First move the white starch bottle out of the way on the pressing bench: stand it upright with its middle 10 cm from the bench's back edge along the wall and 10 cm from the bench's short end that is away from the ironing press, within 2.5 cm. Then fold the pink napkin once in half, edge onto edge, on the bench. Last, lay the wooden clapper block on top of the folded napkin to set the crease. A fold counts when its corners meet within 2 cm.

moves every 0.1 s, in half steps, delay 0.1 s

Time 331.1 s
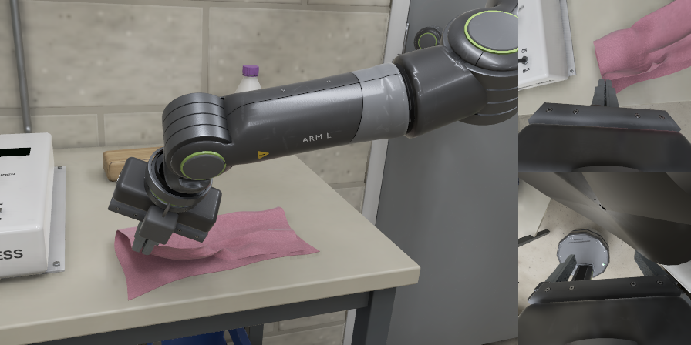C521 R604589572500600500544500590110e665560539 L470582395463582544592537509001e560518383

hold
hold
R502500501
L503496502
L506496502500498500500
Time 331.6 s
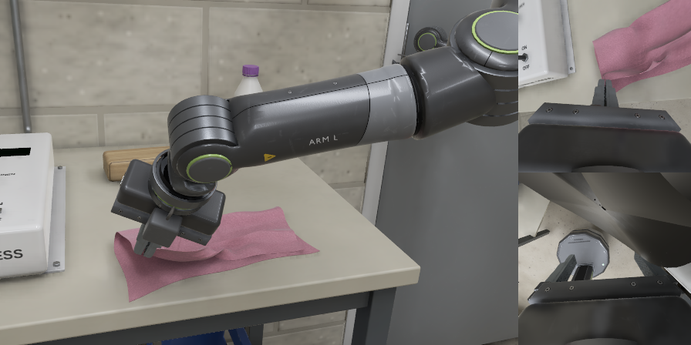C521 R604589572500600500544500590110e665560539 L470582394462582544592537510001e561518382

L514494501506494499500
L522494501510492497500
L524494501510490497500
L523494503510492497500
hold
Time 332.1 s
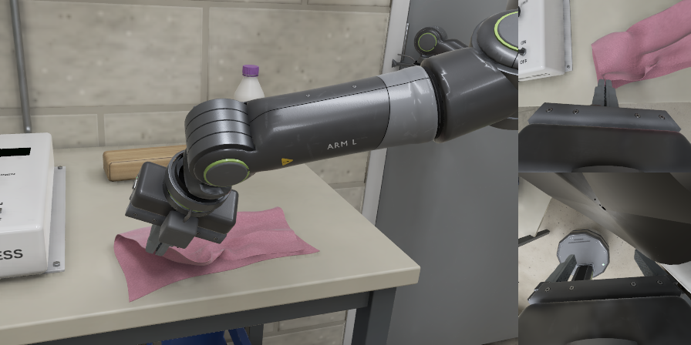C521 R604589572500600500544500590110e665560539 L474582394461580546592535518001e565518379

L506496502503498500500
hold
hold
L494486511496504495500
L486474522494508488500
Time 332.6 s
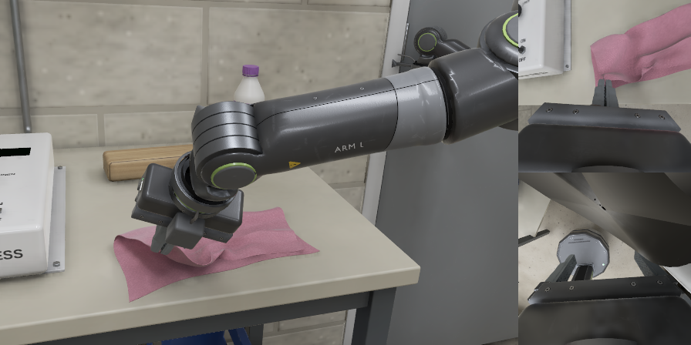C521 R604589572500600500544500590110e665560539 L475581395461579547592533520001e567518377

L477468530492510484500
L474470531490510483500
L468476526490508483500
L464484521492508484500
L467490517494508488500
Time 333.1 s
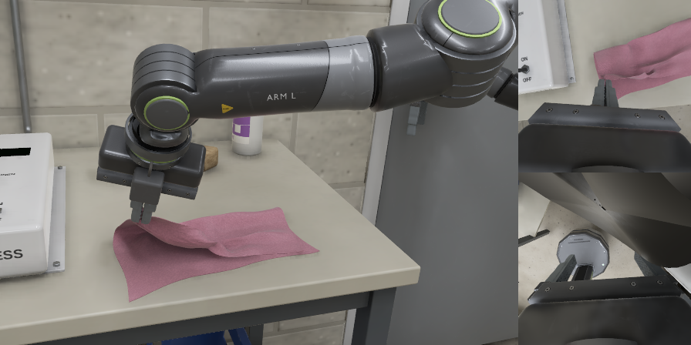C521 R604589572500600500544500590110e665560539 L467575402478587544598520510001e553515387

L475494513494506491500
L490494507
hold
hold
hold
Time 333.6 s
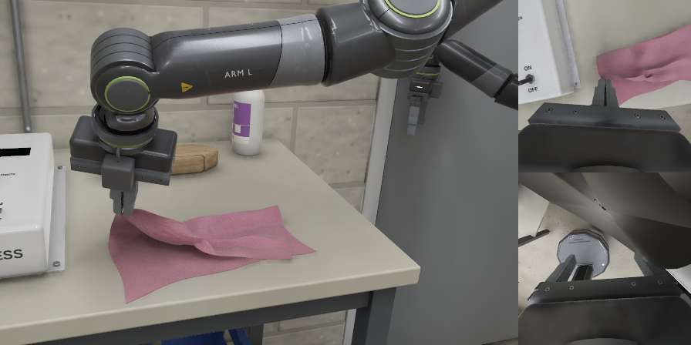C521 R604589572500600500544500590110e665560539 L462574404485589542599514505001e541511398

hold
hold
hold
L504496505
hold
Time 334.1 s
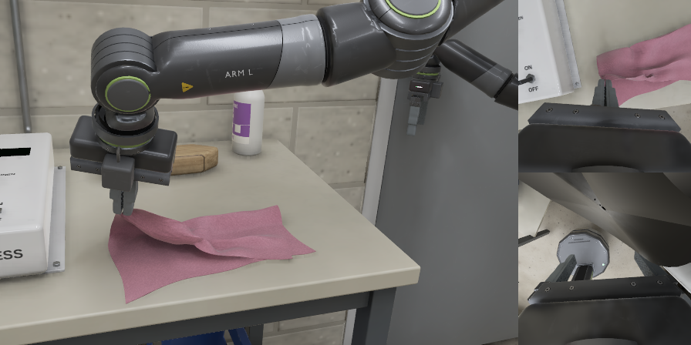C521 R604589572500600500544500590110e665560539 L462574404485589542599514506001e541511398

hold
hold
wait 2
L516506489502498507500
L527516478506494515500
L534522468508492519500
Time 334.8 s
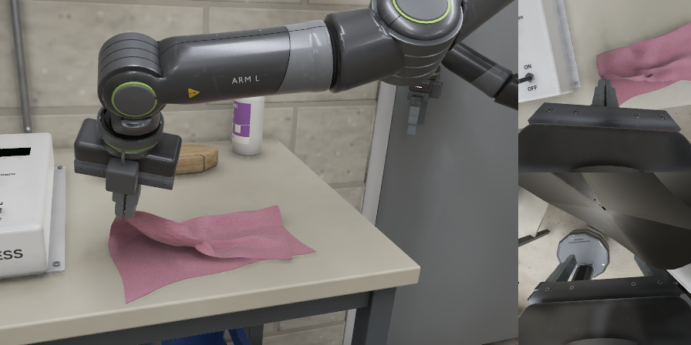C521 R604590572500600500544500590110e665560539 L463575403481588543598518507001e543512396

L535524467508492519500
L527530471508492516500
L517534478506494512500
L510536483503496510500
L508536486502498507500
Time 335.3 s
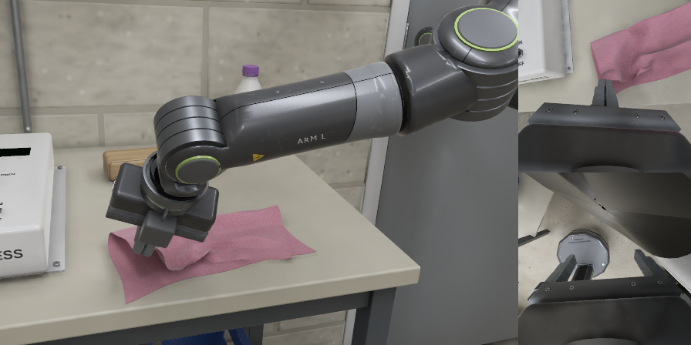C521 R604589572500600500544500590110e665560539 L470584395466582547594531515001e557518385

L508532486504498505500
L508524489502498504517
L506514495
hold
hold
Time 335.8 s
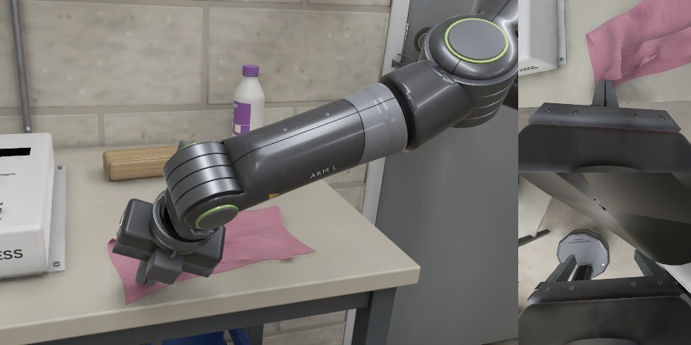C521 R604589572500600500544500590110e665560539 L471591392462579548593534517001e557521388

hold
hold
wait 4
L503496500
hold
hold
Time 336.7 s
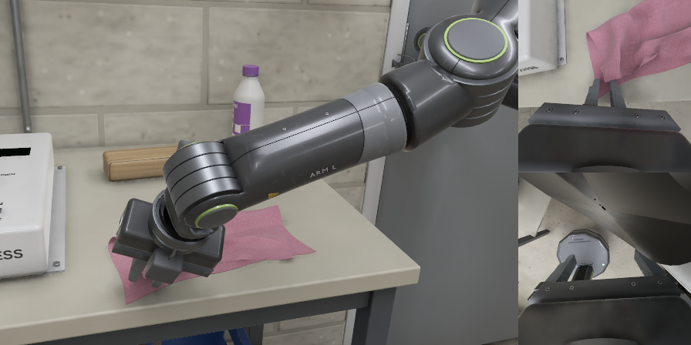C521 R604589572500600500544500590110e665560539 L471591392462580547593534517018e556521388

hold
L506474495
L510452490498498499518
L523452500492492491500
L534462518486486482500
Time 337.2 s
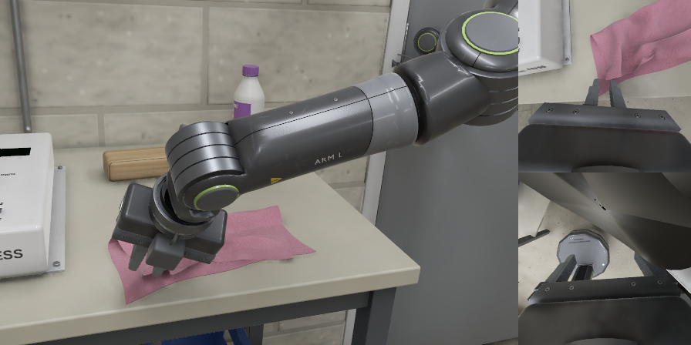C521 R604589572500600500544500590110e665560539 L472585390463581546593533518018e559519384

L537476531484482478500
L536490535483480477500
L535496537483478477500
L537496538483478477500
L538494536481480475500
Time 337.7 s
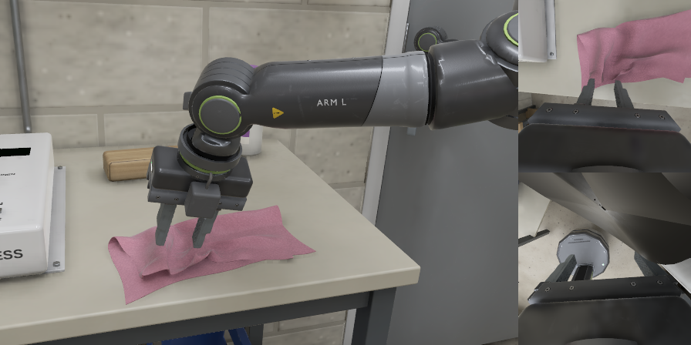C521 R604589572500600500544500590110e665560540 L481581399475593526594517531036e567518377

L538494536481480475500
L538494536483478477500
L536492535483480477500
L534492531483482480500
L528494529486484485500
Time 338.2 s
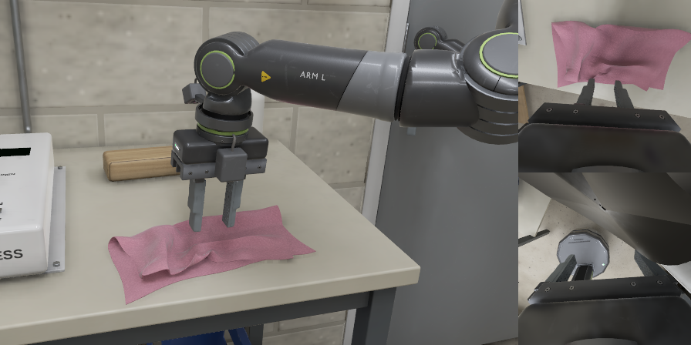C521 R604589572500600500544500590110e664560539 L491580409494600505588503547036e565523383

L518496516493492490500
hold
hold
L503498500500500500500
L503498502
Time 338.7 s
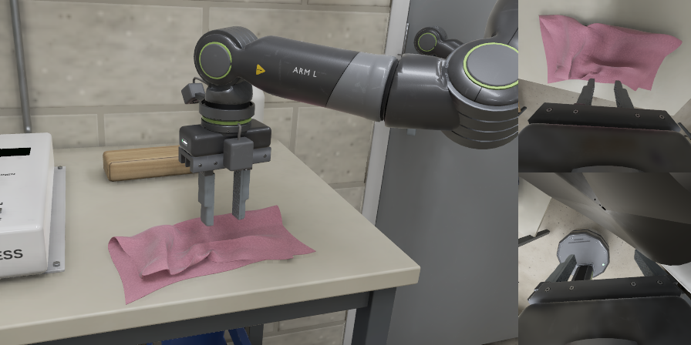C521 R604589572500600500544500590110e664560539 L493579411500600500586500552036e563526387

L498506499500498500519
L487518490500496500500
L476528485500494500500
L470538480500492500500
L475542483499492502500
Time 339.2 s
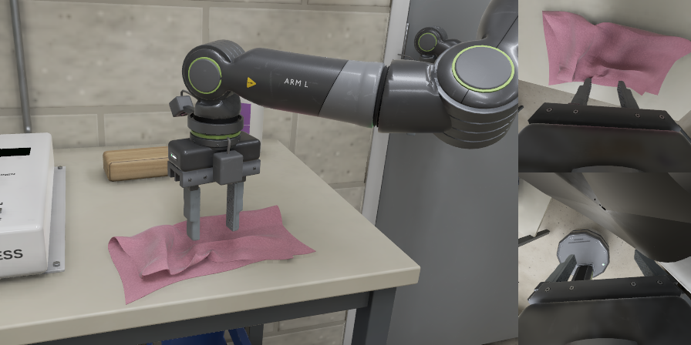C521 R604589572500600500544500590110e665560539 L489585409501600501584499555055e561527390

L487538490499494502500
L498530496
L503526500
L502518501499500502511
hold
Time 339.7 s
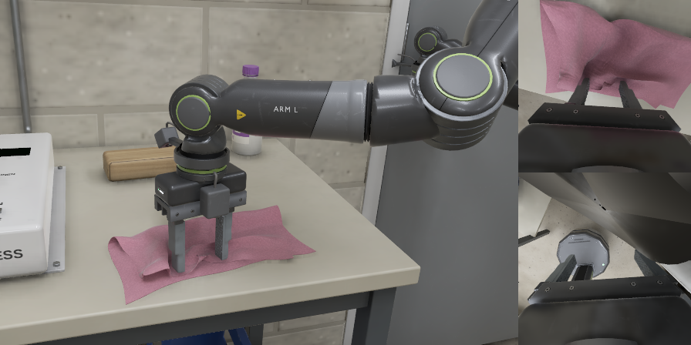C521 R604589572500600500544500590110e665560539 L486594407500600500582500558055e559530396

L503502500500500500500
hold
hold
L504502501
L508502503500500500512
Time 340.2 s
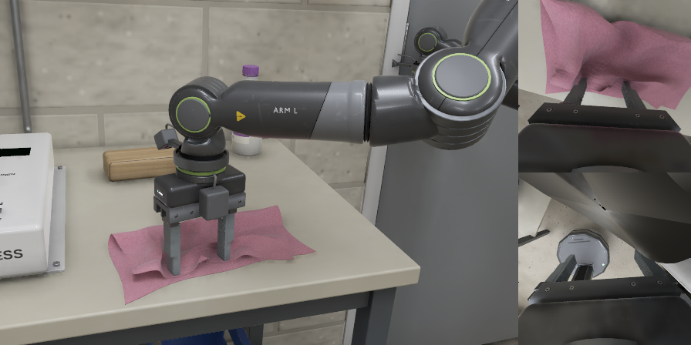C521 R604589572500600500544500590110e664560539 L486595406500600500582500558066e558530396

L514502508
L519502512500500500513
L522502514
L524502515500500500511
L525502514
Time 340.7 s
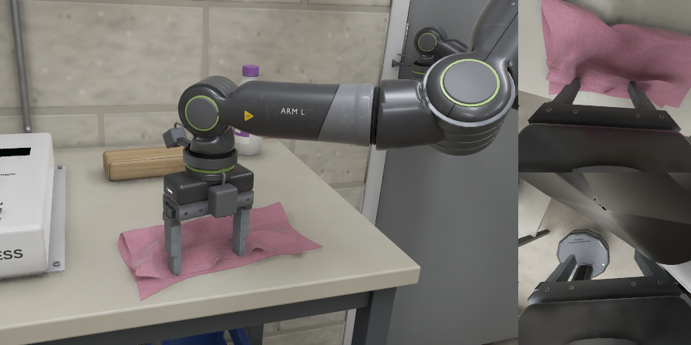C521 R604589572500600500544500590110e664560539 L489595409500600500582500557096e561531395

L523502513
L520502513
L517502510
hold
hold
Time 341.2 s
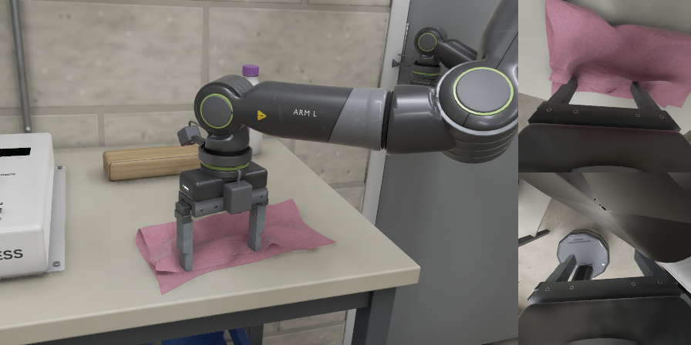C521 R604589572500600500544500590110e664560539 L493595412500600500582500557100e564533394

hold
L504480501
L502458501500496500490
L488456499500484500460
L478468496500470500460
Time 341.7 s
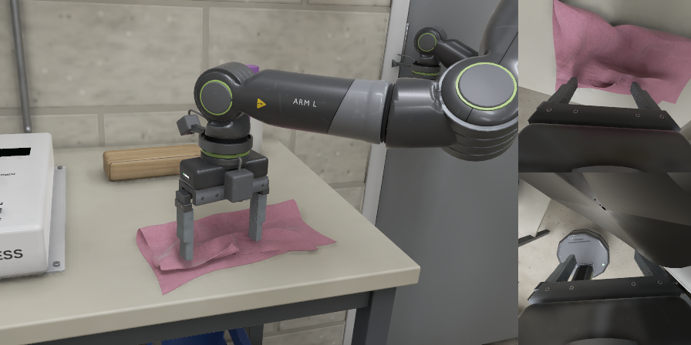C521 R604589572500600500544500590110e664560539 L493589412500600500580500560100e564531392

L474482495500464500460
L474494495499464502460
L472498497499464502460
L472496497500464500460
L474496495500464500460
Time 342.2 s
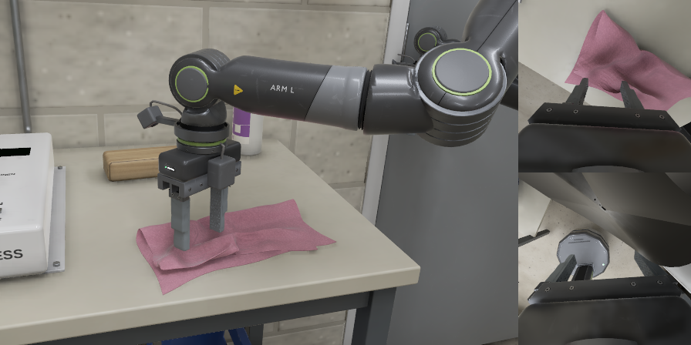C521 R604589572500600500544500590110e664560539 L485587410500600500556500583060e558529395

L472496494499464502460
L471498495499464502466
L472502497499466502500
L480516497499472502500
L488530499499480502500
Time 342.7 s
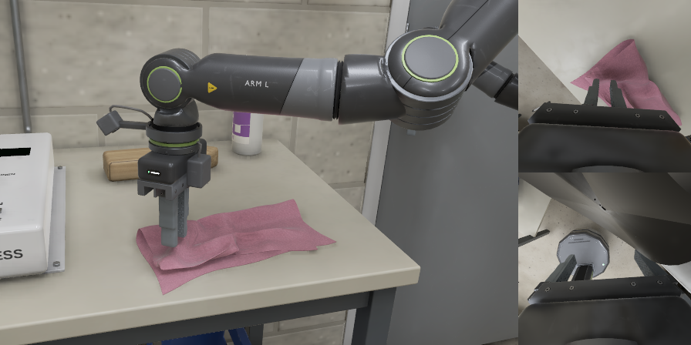C521 R604589572500600500544500590110e665560539 L477587408500600499525501597013e550526401

L496536499500490500500
L500532500500496500517
L502516501
hold
L504502501
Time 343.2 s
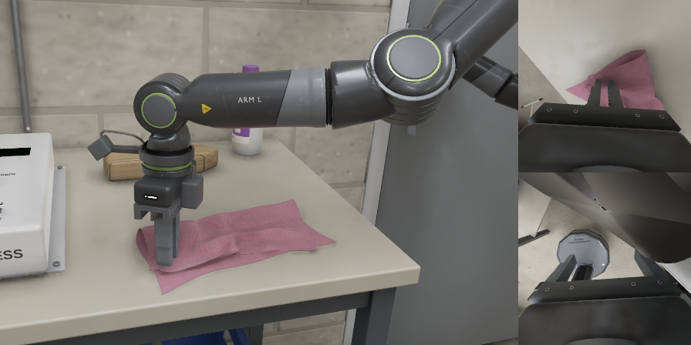C521 R604589572500600500544500590110e665560539 L475595408500600499518501598013e547527406

hold
hold
L504502498500502500519
L502502491
L500502483500500500524
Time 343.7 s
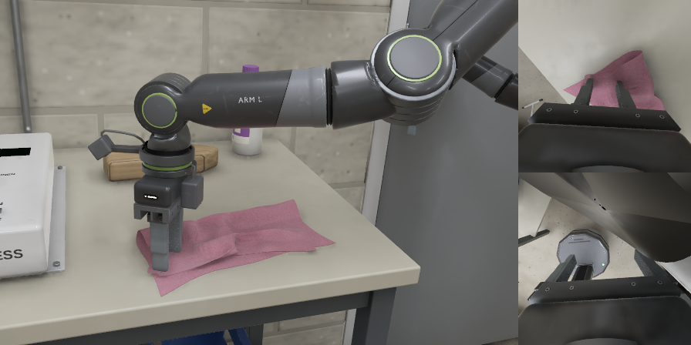C521 R604589572500600500544500590110e664560539 L475595408500600499518501598046e547527406

L500502480
L501502478498500499524
L501502478
L500502477500500500514
L500502477
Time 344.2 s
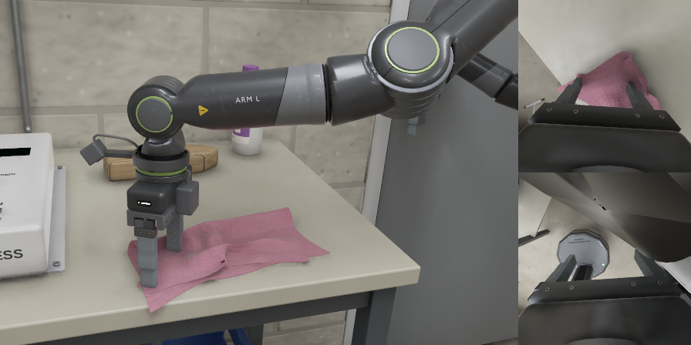C521 R604589572500600500544500590110e664560539 L474594403500600499518501598089e546525406

L500502480
L502502484
L504502488
hold
L504502498
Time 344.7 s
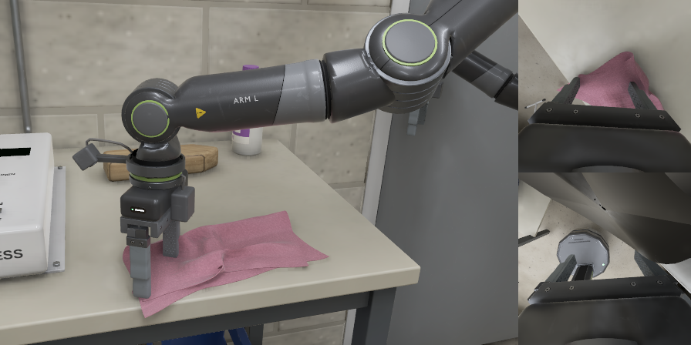C521 R604589572500600500544500590110e664560539 L473594399500600499518501598091e545523405

hold
hold
L504502521
L505502544
L504502561
L506502565500500500500
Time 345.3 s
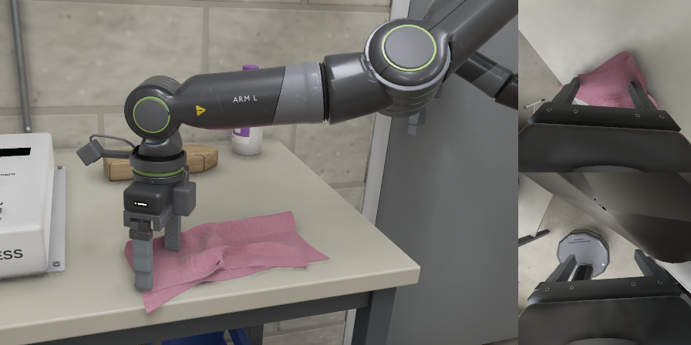C521 R604589572500600500544500590110e664560539 L473594404500600499518501598092e545524406

L505502559
L505504546
L505504526
hold
L505502504
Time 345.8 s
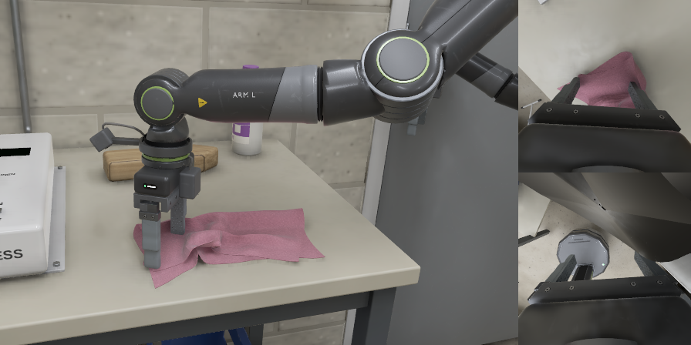C521 R604589572500600500544500590110e664560539 L473594416499600499518501598091e546528411

hold
L505500504
L506482502
L507462500500502500490
L520450503500510500490
L538450506500520500474
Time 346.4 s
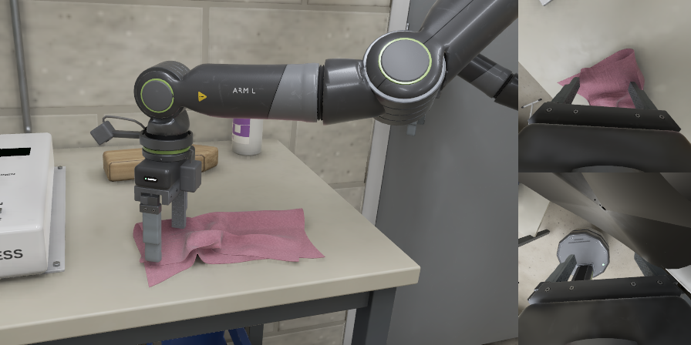C521 R604589572500600500544500590110e665560539 L474591416500600499519501598092e547527409

L551468509500528500500
L557486508500532500500
L558494509501532498500
L558494509501532498500
L558496509501534498500
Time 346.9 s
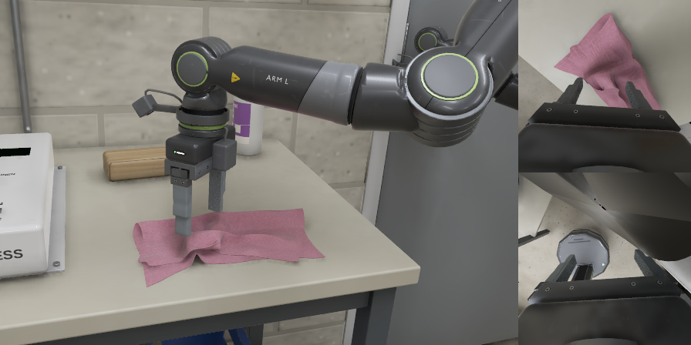C521 R604589572500600500544500590110e665560539 L486584418499600499543501590073e557531398

L560496508501534498500
L561494509501532498500
L560494510500532500500
L558496509502532501500
L556496510501532498500
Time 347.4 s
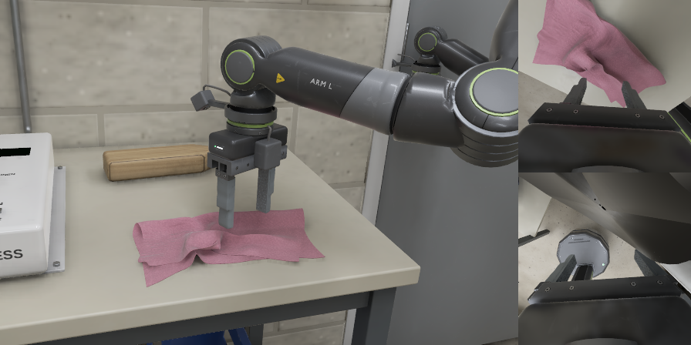C521 R604589572500600500544500590110e664560539 L502583421500600499569501572066e569533390

L550494507501528498500
L540496507500522500500
L522498504500512500500
hold
hold
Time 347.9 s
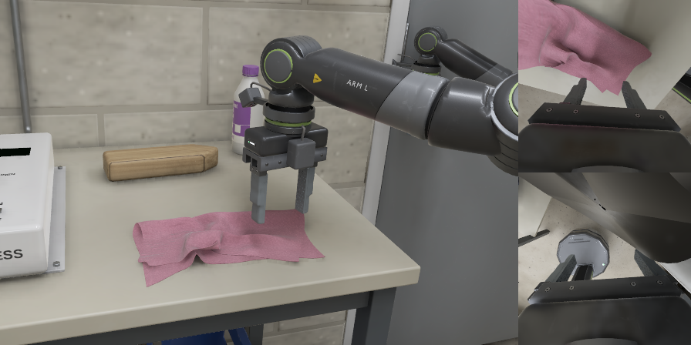C521 R604589572500600500544500590110e664560539 L514582422500600500584500555066e576533385

hold
hold
hold
L503498500
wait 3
L492498501500514500509
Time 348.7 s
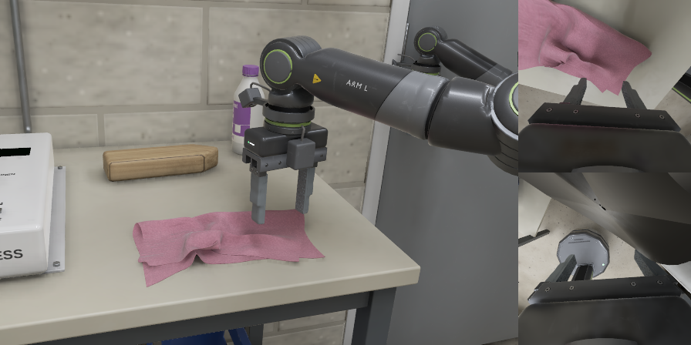C521 R604589572500600500544500590110e664560539 L513582422500600500584500555066e576533385

L482500501500526500500
L477500500500532500500
L476498499500536500500
L474498501499536502500
L476498502499534502500
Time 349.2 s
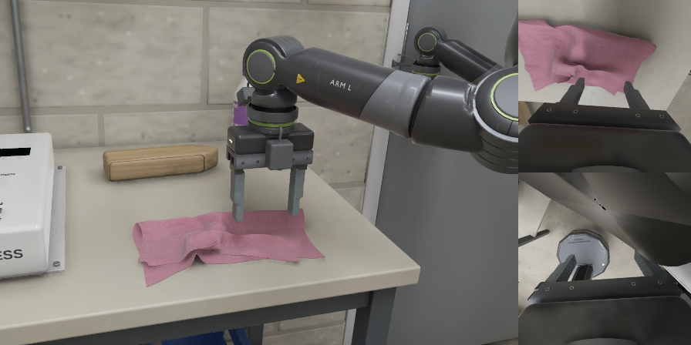C521 R604589572500600500544500590110e664560539 L507583422500600500595500530075e572533388

L477498500500536500500
L477498500500536500500
L476500502500536500500
L474500501502536501500
L474498501500534503500
